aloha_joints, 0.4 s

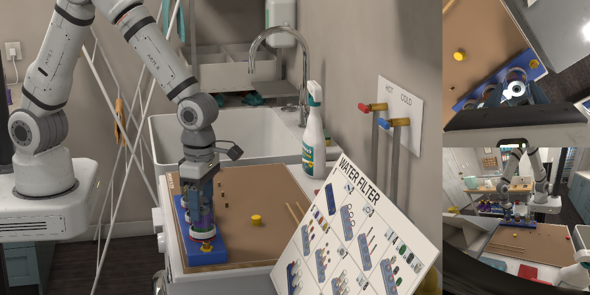R joints 31 23 118 0 39 -5, 450 -232 109, 0 0 -100, -43 -90 0, 56. Torso joints 525. Base. Camera 450 -1549 708, 3 94 -33, 100 -5 -3
[0.536, 0.410, 2.056, -0.001, 0.679, -0.091, 0.51, 0.525, 0.000, 0.000, 0.000]

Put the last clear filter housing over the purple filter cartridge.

[0.538, 0.416, 2.053, 0.001, 0.676, 0.874, 0.43, 0.525, 0.000, 0.000, 0.000]
